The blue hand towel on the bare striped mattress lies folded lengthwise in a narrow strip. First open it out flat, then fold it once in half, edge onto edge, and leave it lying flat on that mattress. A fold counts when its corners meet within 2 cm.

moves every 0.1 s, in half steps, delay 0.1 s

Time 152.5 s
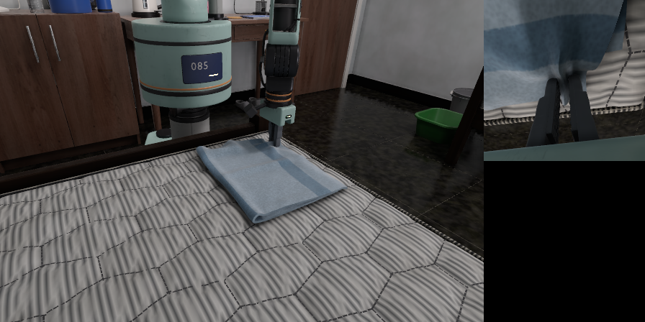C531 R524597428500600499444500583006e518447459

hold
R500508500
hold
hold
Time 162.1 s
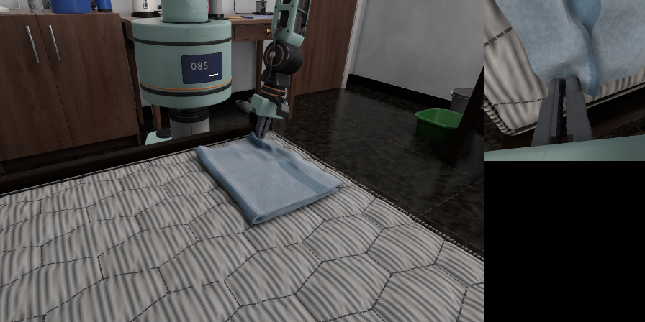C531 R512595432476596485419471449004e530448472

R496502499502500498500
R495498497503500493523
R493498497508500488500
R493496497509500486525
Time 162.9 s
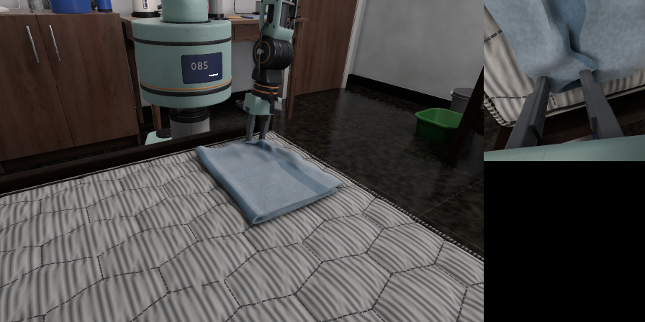C531 R510593431487599491416484448038e516442459

R495502497505500493500
R495504497505500493513
R493502497
R495504497503500495512
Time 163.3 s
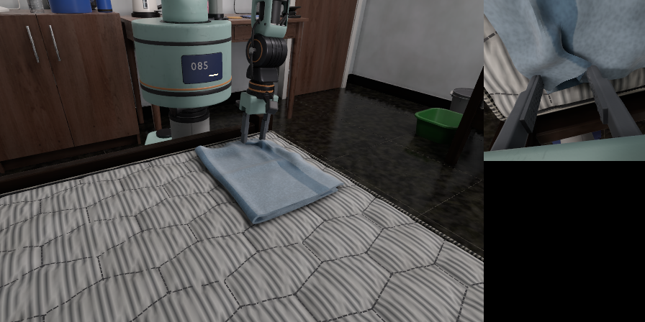C531 R508592430491599494416489447054e510440455

R493502497
R495502497503500497512
R493502495
R493502497502500498512
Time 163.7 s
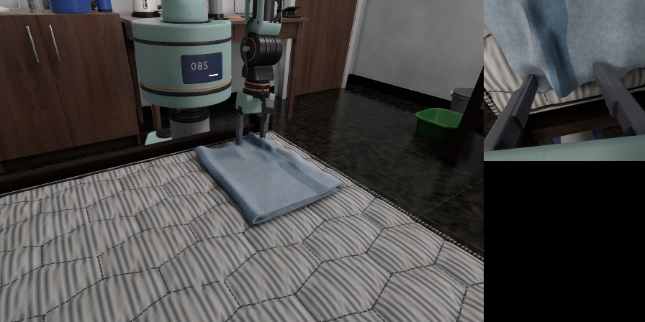C531 R507591430493600495415492447069e506439452

R493502495
R493502497
R493500495500500500500
R490500494500500500500
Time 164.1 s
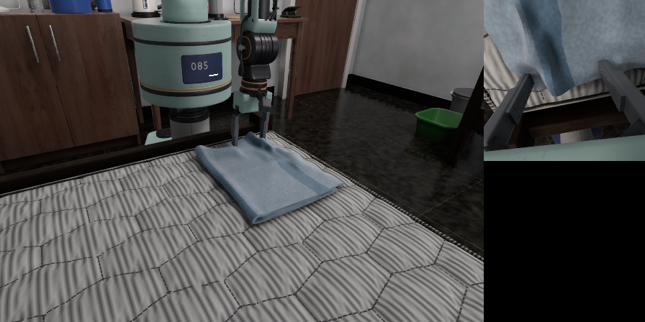C531 R506590429495600496415493447078e503438451

R490500494
hold
hold
hold
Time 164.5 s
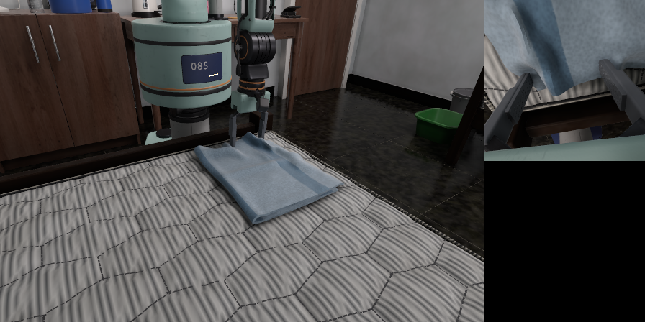C531 R505590428495600496415494447079e501437450

R498496498498500502490
R500492500498500502490
R500492500498500502490
R502498502
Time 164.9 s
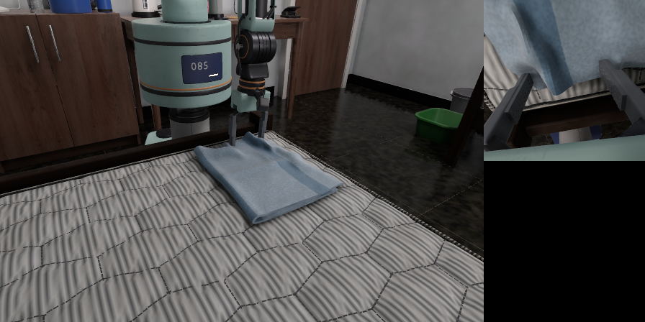C531 R505589428495600496416493447079e502437451

R505504503
R505508505500500500470
R505510503502500498500
R505512503503500495500
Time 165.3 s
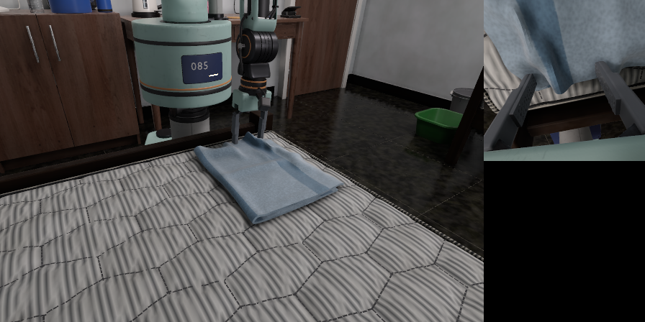C531 R506590429494600496416493447069e503438451

R505514503505500493500
R505516503506500490500
R502516502504500491500
R500512500503500493507
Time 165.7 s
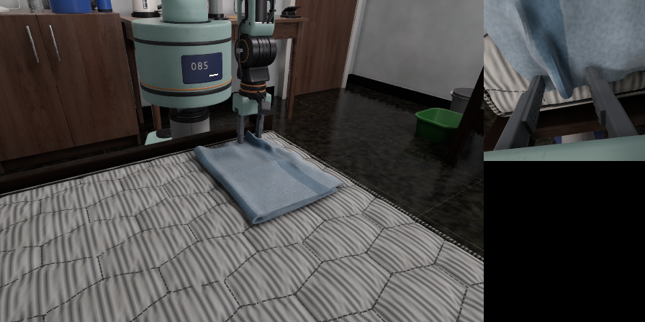C531 R507593429499600499415498447040e498440446

hold
R500504500
hold
hold
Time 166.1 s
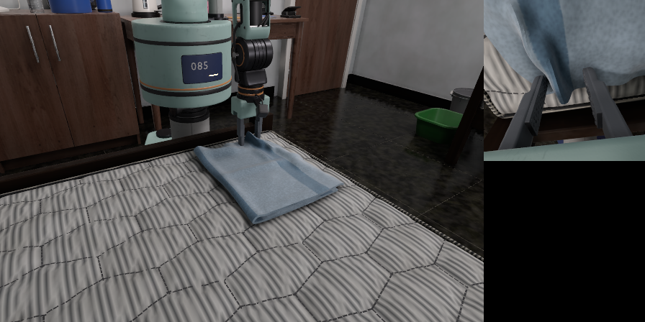C531 R507593429501600499415500447045e496440445

R498506500
R498506500502500500509
R496504499
R493504497500500500510
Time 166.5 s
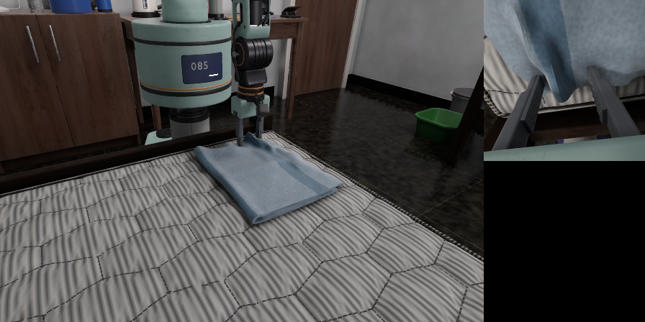C531 R507593429501600500415501447051e495440445

R491502496
R489504496500500502511
R489502494
R489504496500500500511
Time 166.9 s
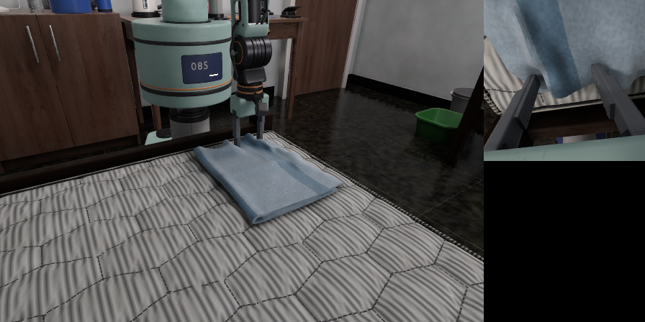C531 R506592428501600500415500447063e495439445

R489502494500500500500
R489504494500500500511
R489502494
R489504494
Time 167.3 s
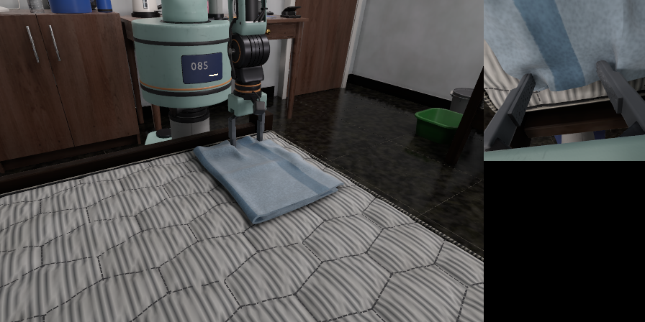C531 R504591428501600500416501447076e493438445

R489502494
R489502494
R491502496
hold
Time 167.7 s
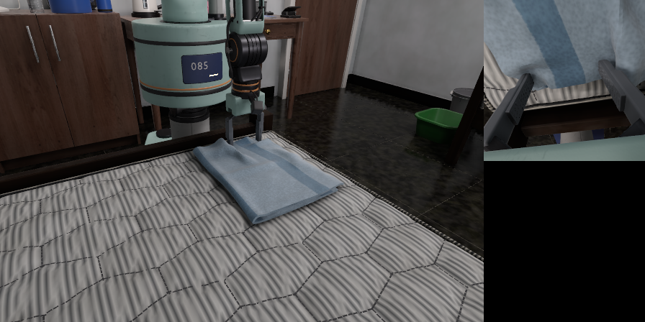C531 R503591427501600500415501447078e492438444

hold
R496502499498500502500
R498502500497500505500
R505502503
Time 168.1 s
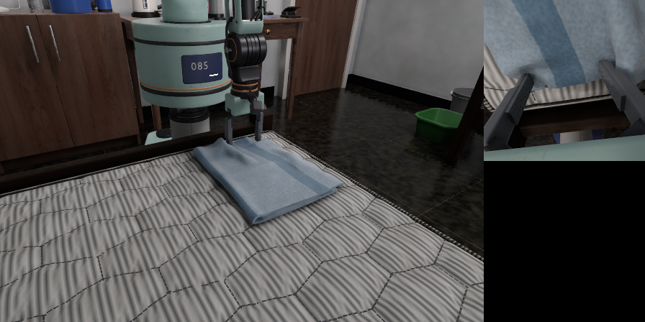C531 R503590427501600499416500447078e493438445

R510502506
R516502509500500502500
R521504512
R523504511
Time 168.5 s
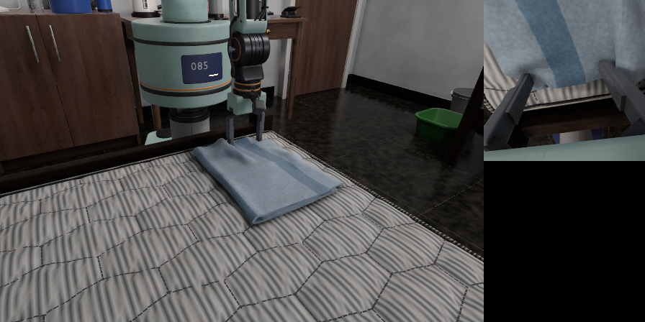C531 R505590428499600499415498447078e497438447

R523502511
R521502510
R516502509
hold
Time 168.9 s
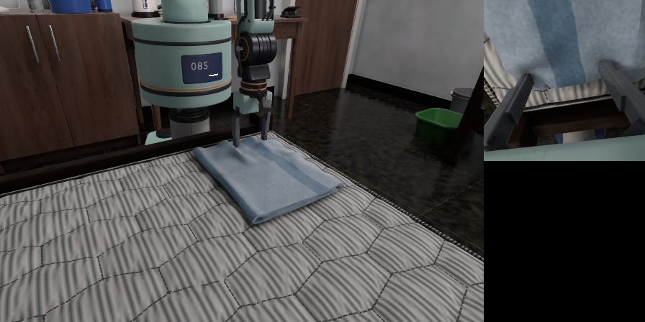C531 R508590429498600499415498447078e499438448

R507504505
hold
hold
R502502502
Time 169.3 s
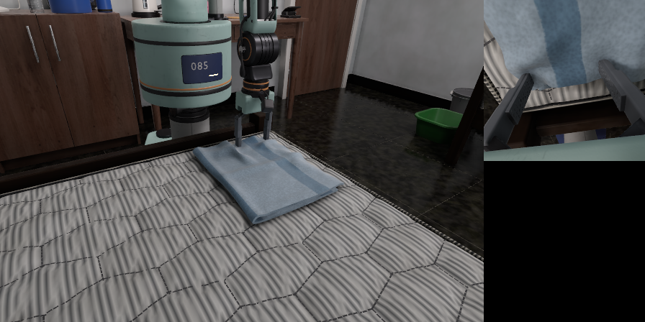C531 R509591430498600499415498447078e500438449

R502502502500500500490
R500498502497500505490
R500496502492500512490
R505496503492500512500
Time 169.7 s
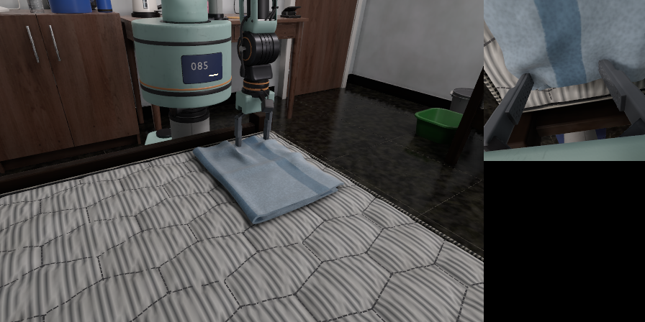C531 R509590430497600498416496447074e503438451

R507500503494500510492
R507506503498500500494
R507510505503500495500
R505512505506500490500
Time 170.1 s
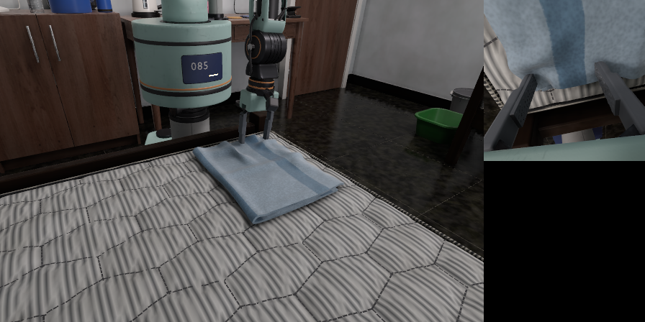C531 R510591430493600495416491447068e508439454

R505510505508500488510
R502508502506500490505
R500506502503500495503
R496506499
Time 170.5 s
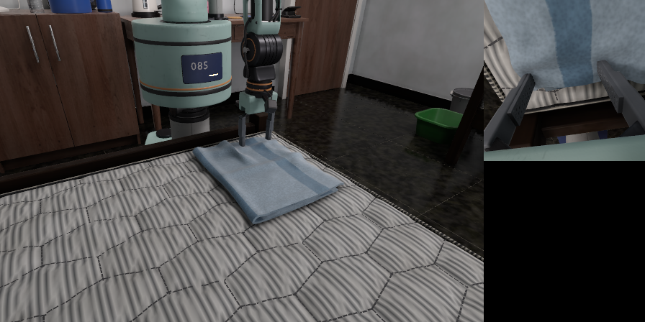C531 R511591431499600499415498447074e501439449

R493504497500500500505
R491502496
R491500496
R490500494
